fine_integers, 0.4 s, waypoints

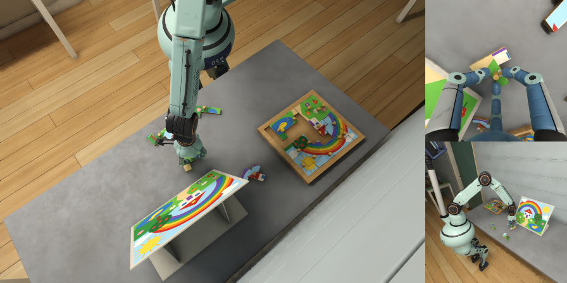R 338 -364 30, 0 1 -100, -31 95 1, 26, tips 0 -21 147, 18 10 146, -18 11 146. Base. Camera 679 -517 932, -34 25 -91, 63 78 -2
33782,-36440,3038,4923,-31013,-89,2572,0,-2102,14653,1769,1038,14620,-1821,1053,14650,0,0,0

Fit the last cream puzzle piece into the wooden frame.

33774,-36435,2690,4920,-31019,-79,1988,0,-1602,14653,1470,838,14620,-1421,853,14650,1,-16,0
